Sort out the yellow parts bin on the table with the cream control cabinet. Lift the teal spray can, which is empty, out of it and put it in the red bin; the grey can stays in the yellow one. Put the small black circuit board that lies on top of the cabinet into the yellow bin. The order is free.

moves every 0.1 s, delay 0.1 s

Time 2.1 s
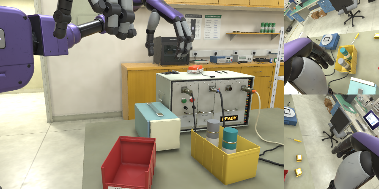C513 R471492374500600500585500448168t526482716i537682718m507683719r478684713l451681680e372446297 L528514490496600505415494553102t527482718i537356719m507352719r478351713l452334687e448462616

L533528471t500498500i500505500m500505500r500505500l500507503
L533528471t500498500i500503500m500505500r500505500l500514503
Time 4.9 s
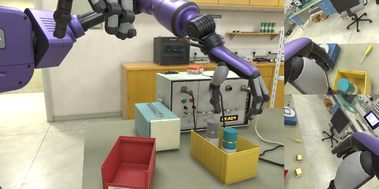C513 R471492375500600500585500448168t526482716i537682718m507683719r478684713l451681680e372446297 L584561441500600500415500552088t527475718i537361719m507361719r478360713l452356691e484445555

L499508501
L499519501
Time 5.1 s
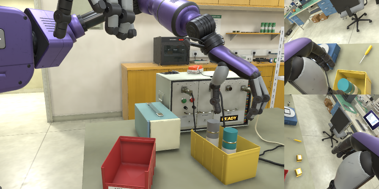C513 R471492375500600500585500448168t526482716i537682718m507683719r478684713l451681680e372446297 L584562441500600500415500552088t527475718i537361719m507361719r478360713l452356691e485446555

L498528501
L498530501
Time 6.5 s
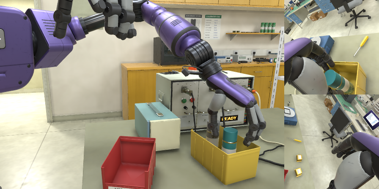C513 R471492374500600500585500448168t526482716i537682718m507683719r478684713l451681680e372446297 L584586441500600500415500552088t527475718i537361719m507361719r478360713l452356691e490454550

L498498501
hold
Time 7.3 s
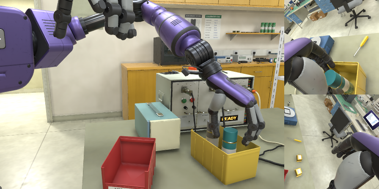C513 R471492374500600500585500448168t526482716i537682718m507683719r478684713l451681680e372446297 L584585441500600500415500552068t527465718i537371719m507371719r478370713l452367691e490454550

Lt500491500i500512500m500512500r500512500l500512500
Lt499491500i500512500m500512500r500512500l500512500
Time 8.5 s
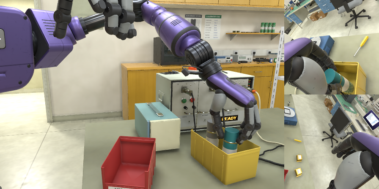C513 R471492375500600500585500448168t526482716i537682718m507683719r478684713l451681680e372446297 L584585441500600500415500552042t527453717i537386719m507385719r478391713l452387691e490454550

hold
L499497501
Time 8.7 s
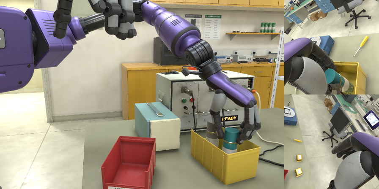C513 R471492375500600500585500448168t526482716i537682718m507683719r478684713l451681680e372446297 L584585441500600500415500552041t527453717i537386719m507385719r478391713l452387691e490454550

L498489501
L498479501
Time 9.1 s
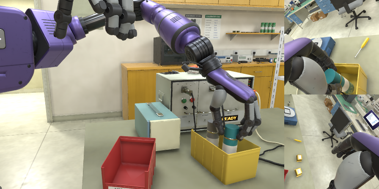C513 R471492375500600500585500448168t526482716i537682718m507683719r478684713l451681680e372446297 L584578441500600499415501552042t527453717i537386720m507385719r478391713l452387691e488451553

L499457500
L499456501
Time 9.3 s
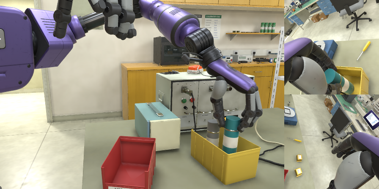C513 R471492375500600500585500448168t526482716i537682718m507683719r478684713l451681680e372446297 L584569441501600499415501552041t527453717i537386720m507385719r478391713l452388691e486448554

L499459501
L498463501
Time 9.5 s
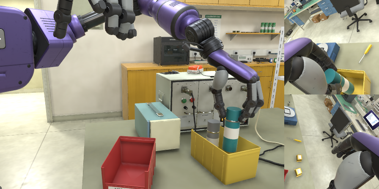C513 R471492375500600500585500448168t526482716i537682718m507683719r478684713l451681680e373446297 L584560441501600499415501552041t527453717i537386720m507385719r478391713l452388691e484446556

L496469501
L494473500501502500500
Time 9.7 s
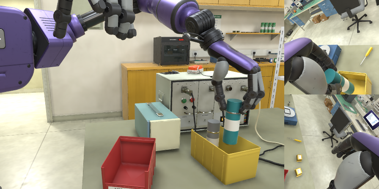C513 R471492374500600500585500448168t526482716i537682718m507683719r478684713l451681680e372446297 L583553441500600500415501552041t527453717i537386720m507385719r478391713l452388691e483444557

L490477499500503500500
L486480498500503500500
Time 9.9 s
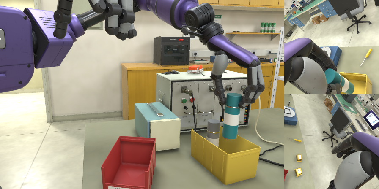C513 R471492374500600500585500448168t526482716i537682718m507683719r478684713l451681680e372446297 L581549441501600500416501554041t527453717i537386720m507385719r478391713l452388691e481442559

L482485497501503501500
L479490497501503501500
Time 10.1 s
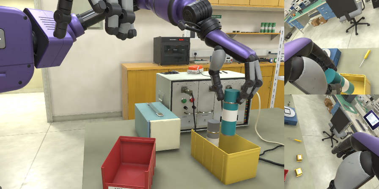C513 R471492375500600500585500448168t526482716i537682718m507683719r478684713l451681680e372446297 L578545440501600500417501556041t527453717i537386720m507385719r478391713l452388691e480441560

L475493496500503501500
L469495495500504501500
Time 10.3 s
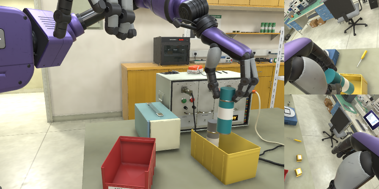C513 R471492374500600500585500448168t526482716i537682718m507683719r478684713l451681680e372446297 L573544439501600499418501558041t527453717i537386720m507385719r478391713l452388691e479440562

L462497494501506501500
L456497492501507501500
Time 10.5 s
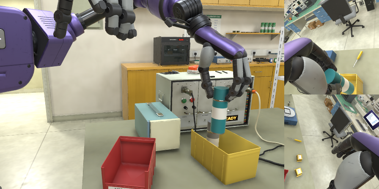C513 R471492375500600500585500448168t526482716i537682718m507683719r478684713l451681680e372446297 L565544437501600499421502561041t527453717i537386720m507385719r478391713l452388691e477439565

L451497491501507501500
L448497491501507502500
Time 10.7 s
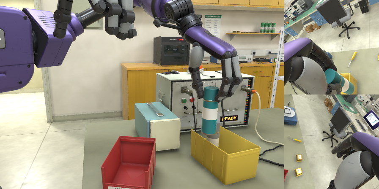C513 R471492374500600500585500448168t526482716i537682718m507683719r478684713l451681680e373446297 L554543435502600499424502565041t527453717i537386720m507385719r478391713l452388691e475437568

L447498491501508503500
L447498490501508503500
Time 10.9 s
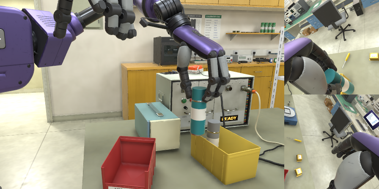C513 R471492375500600500585500448168t526482716i537682718m507683719r478684713l451681680e373446297 L543543433503600499428502569041t527453717i537386720m507385719r478391713l452388691e473436570

L448498490501508503500
L447498490501508502500
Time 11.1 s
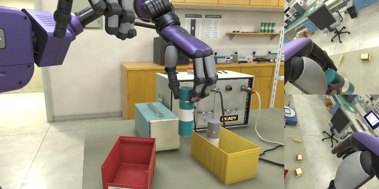C513 R471492375500600500585500448168t526482716i537682718m507683719r478684713l451681680e373446297 L532543430502600499432502573041t527453717i537386720m507385719r478391713l452388691e471434571

L447498490501508502500
L448498491501508503500e506499488
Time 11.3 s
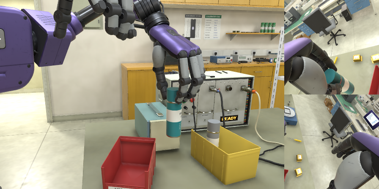C513 R471492375500600500585500448168t526482716i537682718m507683719r478684713l451681680e373446297 L520542428503600499437503577041t527453717i537386720m507385719r478391713l452388691e469433572

L451498491501508503500e507500487
L455499492501507503500
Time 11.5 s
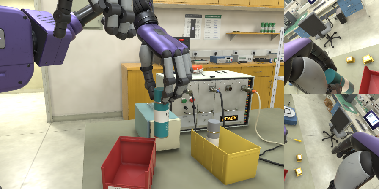C513 R471492375500600500585500448168t526482716i537682718m507683719r478684713l451681680e372446297 L510542426503600499441502581041t527453717i537386720m507385719r478391713l452388691e469432572

L460499493501505503500
L466500494t500480495i499514496m501509497
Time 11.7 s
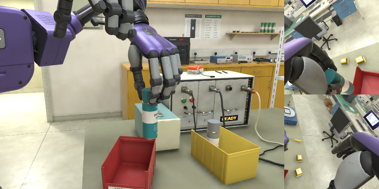C513 R471492374500600500585500448168t526482716i537682718m507683719r478684713l451681680e373446297 L501542424502600500444501583041t527453717i537386720m507385719r478391713l452388691e468430571

L472504495
L478508496500501502500
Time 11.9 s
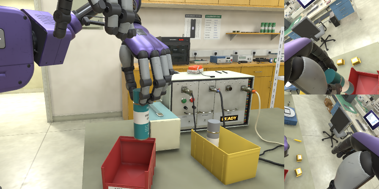C513 R471492375500600500585500448168t526482716i537682718m507683719r478684713l451681680e372446297 L495543423502600500444501583041t526453717i537386719m507385719r478391713l452388691e468428569

L485512498
L491513499
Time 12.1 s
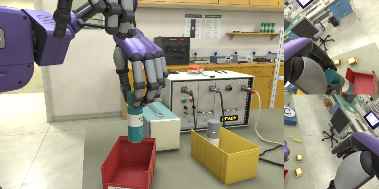C513 R471492374500600500585500448168t526482716i537682718m507683719r478684713l451681680e372446297 L491546422501600500445501583041t526453717i537386719m507385719r478391713l452388691e468428567

L495508500
hold
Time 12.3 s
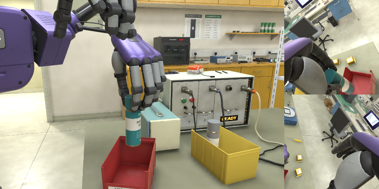C513 R471492374500600500585500448168t526482716i537682718m507683719r478684713l451681680e372446297 L491548422500600500445500583041t526453717i537386719m507385719r478391713l452388691e469428566

hold
hold
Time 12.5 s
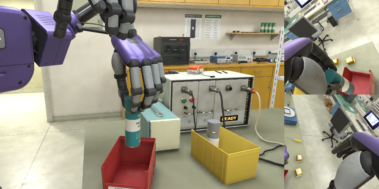C513 R471492375500600500585500448168t526482716i537682718m507683719r478684713l451681680e372446297 L490548422500600500445500583041t526453717i537386719m507385719r478391713l452388691e469428566

L499511501
L499525501
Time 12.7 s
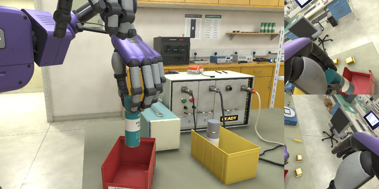C513 R471492375500600500585500448168t526482716i537682718m507683719r478684713l451681680e372446297 L491550422500600500445500583041t526453717i537386719m507385719r478391713l452388691e470429566

L499536501e523520480
L499540501
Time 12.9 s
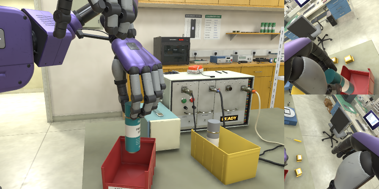C513 R471492374500600500585500448168t526482716i537682718m507683719r478684713l451681680e372446297 L491558421500600501445500583041t526453717i537386719m507385719r478391713l452388691e474432563

L498541501
L498538501
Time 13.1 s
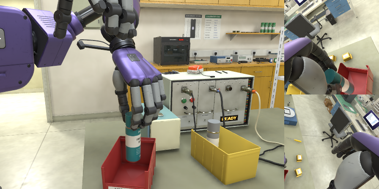C513 R471492375500600500585500448168t526482716i537682718m507683719r478684713l451681680e372446297 L491567421500600501445499583041t526453717i537386719m507385719r478391713l452388691e478437561

L499534502
L499529502
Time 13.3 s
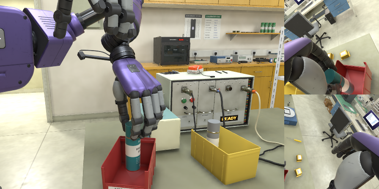C513 R471492374500600500585500448168t526482716i537682718m507683719r478684713l451681680e372446297 L491575422500600501445499583041t526453717i537386719m507385719r478391713l452388691e481442559

L498524501
L498519501
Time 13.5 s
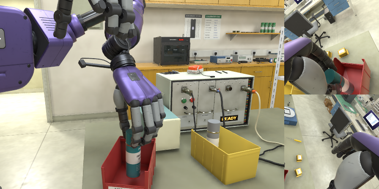C513 R471492375500600500585500448168t526482716i537682718m507683719r478684713l451681680e372446297 L491581422500600501445499583041t526453717i537386719m507385719r478391713l452388691e484446557

L498514501
L499509501t502480495m500509496
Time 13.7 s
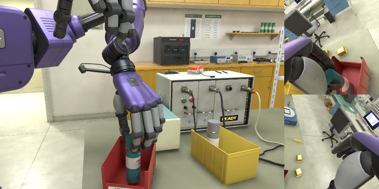C513 R471492374500600500585500448168t526482716i537682718m507683719r478684713l451681680e372446297 L491584422500600500445500583041t526453717i537386719m507385719r478391713l452388691e485448557

L499503501
hold
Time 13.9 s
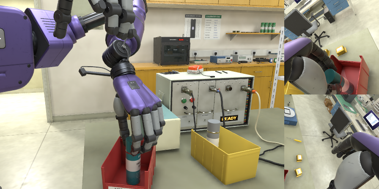C513 R471492375500600500585500448168t526482716i537682718m507683719r478684713l451681680e372446297 L491586422500600500445500583041t526454717i537387719m507386719r478391713l452388691e486450557

hold
hold
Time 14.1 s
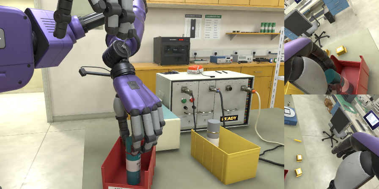C513 R471492374500600500585500448168t526482716i537682718m507683719r478684713l451681680e372446297 L491585422500600500445500583041t526454717i537387719m507386719r478391713l452388691e486450557

L499500501t501484497i500510498m501506498
Lt500495499i500503499m500502499
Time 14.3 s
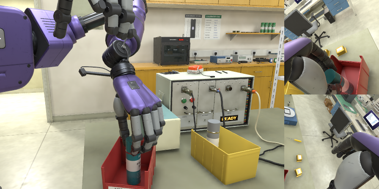C513 R471492375500600500585500448168t526482716i537682718m507683719r478684713l451681680e372446297 L491586422500600500445500583041t526454717i537386719m507386719r478391713l452388691e486450557

Lt500501500i500499500m500499500r500499500l500499500
Lt500502500i500498500m500498500r500497500l500497500
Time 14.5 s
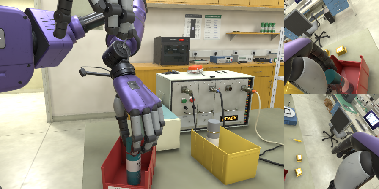C513 R471492375500600500585500448168t526482716i537682718m507683719r478684713l451681680e372446297 L491586422500600500445500583044t526455717i537386719m507385719r478390713l452387691e486450557

Lt500503500i500497500m500497500r500496500l500496500
Lt500504500i500496500m500496500r500495500l500495500
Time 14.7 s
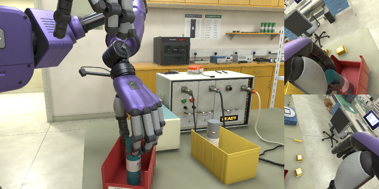C513 R471492375500600500585500448168t526482716i537682718m507683719r478684713l451681680e372446297 L491586422500600500445500583047t526457717i537384719m507383719r478388713l452385691e486450557

Lt500512500i500486500m500487500r500482500l500483500
Lt500516500i500482500m500483500r500480500l501480500
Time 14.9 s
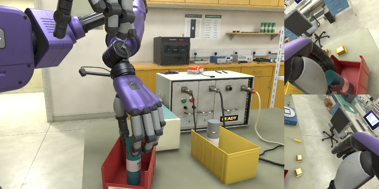C513 R471492375500600500585500448168t526482716i537682718m507683719r478684713l451681680e372446297 L491586422500600500445500583056t526461717i537379720m507379719r478382713l452379691e486450557

Lt500511500l500481500
Lr500491500
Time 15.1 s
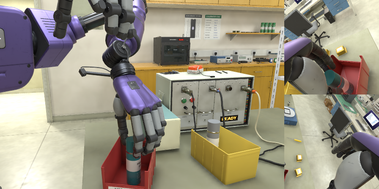C513 R471492374500600500585500448168t526482716i537682718m507683719r478684713l451681680e372446297 L491586422500600500445500583079t526471717i537367720m507366719r478368713l453364691e486450557

Lr500496500
hold
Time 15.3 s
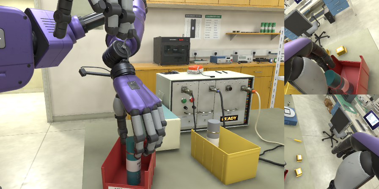C513 R471492375500600500585500448168t526482716i537682718m507683719r478684713l451681680e372446297 L491586422500600500445500583081t526472717i537365719m507365719r478364713l452360691e486450557

hold
hold
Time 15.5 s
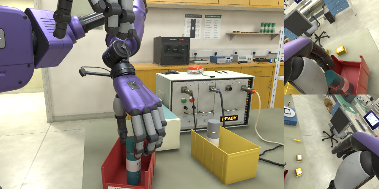C513 R471492374500600500585500448168t526482716i537682718m507683719r478684713l451681680e372446297 L491586422500600500445500583081t526472717i537365719m507365719r478364713l452360691e486450557

L499497500
L499491500
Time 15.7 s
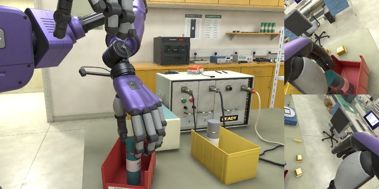C513 R471492375500600500585500448168t526482716i537682718m507683719r478684713l451681680e372446297 L491585422500600500445500583081t526472717i537365719m507365719r478364713l452360691e486450557

L498484501
L498476501
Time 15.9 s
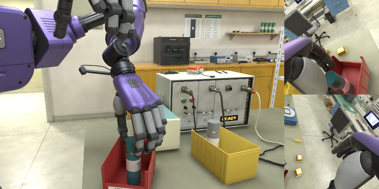C513 R471492374500600500585500448168t526482716i537682718m507683719r478684713l451681680e372446297 L491582422500600500445500583081t526472717i537365719m507365719r478364713l452360691e484447558

L499469501e491480496
L499463501e488476496
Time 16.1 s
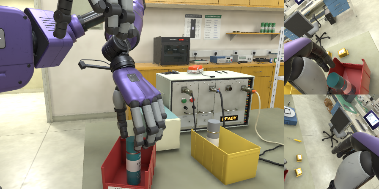C513 R471492375500600500585500448168t526482716i537682718m507683719r478684713l451681680e372446297 L491575422500600499445501583081t526472717i537365719m507365719r478364713l452360691e482443560

L498460501e487474495
L499461500e488476494
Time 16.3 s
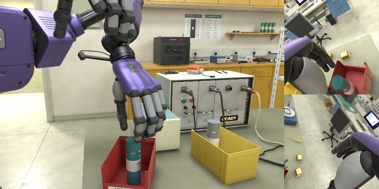C513 R471492374500600500585500448168t526482716i537682718m507683719r478684713l451681680e373446297 L491567422500600499445501583081t526472717i537365719m507365719r478364713l452360691e478438563

L499466500
L499473501
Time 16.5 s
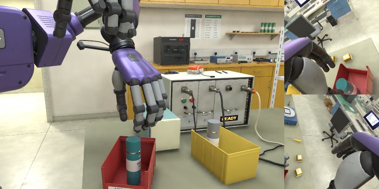C513 R471492375500600500585500448168t526482716i537682718m507683719r478684713l451681680e373446297 L490559422500600499445501583081t526472717i537365719m507365719r478364713l452360691e474434564

L499478501
L499487501
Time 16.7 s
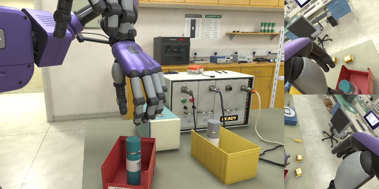C513 R471492374500600500585500448168t526482716i537682718m507683719r478684713l451681680e373446297 L490554422500600499445501583081t526472717i537365719m507365719r478364713l452360691e472431565

L499495500
hold
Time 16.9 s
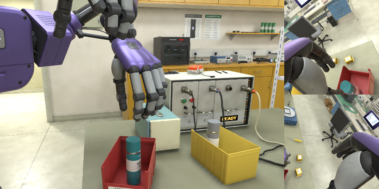C513 R471492375500600500585500448168t526482716i537682718m507683719r478684713l451681680e372446297 L490553422500600500445500583081t526472717i537365719m507365719r478364713l452360691e471430565

hold
hold
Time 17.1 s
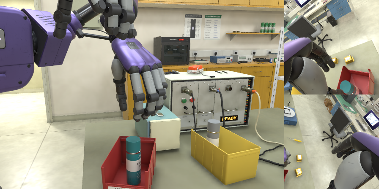C513 R471492374500600500585500448168t526482716i537682718m507683719r478684713l451681680e372446297 L491553421500600500445500583081t526472717i537365719m507365719r478364713l452360691e471430565

hold
Lt500501501i499498501m500501500
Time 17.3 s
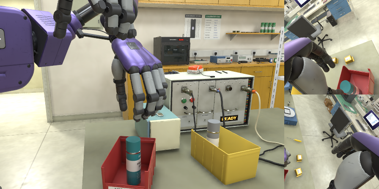C513 R471492375500600500585500448168t526482716i537682718m507683719r478684713l451681680e372446297 L490553422500600500445500583081t526472717i537365719m507365719r478364713l452360691e471430565

Lt500511502i497486502m500516494r500510497l500503500
Lt500525502i494476502m502545465r501539478l504529495
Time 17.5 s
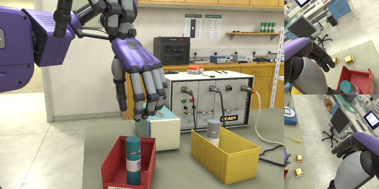C513 R471492374500600500585500448168t526482716i537682718m507683719r478684713l451681680e372446297 L491553422500600500445500583084t526475718i536360721m507369718r478366712l452361691e471430565

Lt501539499i492462498m503555430r503560444l510560470
Lt501529499i493467496m503535431r504550420l511566431
